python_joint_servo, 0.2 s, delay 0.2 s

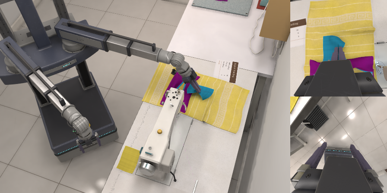R joints -18 142 116 0 -90 18, 676 37 783, 0 0 -100, 0 -100 0, 80. L joints 42 116 138 -1 -59 2, 624 696 817, 38 36 -85, 69 -72 0, 2. Torso joints 532. Camera 1556 82 2355, -55 18 -82, 41 91 -7
right.servo_j([-0.318, 0.142, 0.116, 0.000, -1.571, 0.318])
right.gripper.move(0.080)
left.servo_j([0.738, 0.116, 0.138, -0.015, -1.023, 0.033])
left.gripper.move(0.002)
torso.move(0.532)

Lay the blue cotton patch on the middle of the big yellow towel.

left.servo_j([0.700, 0.133, 0.155, -0.028, -1.168, 0.075])
left.gripper.move(0.005)
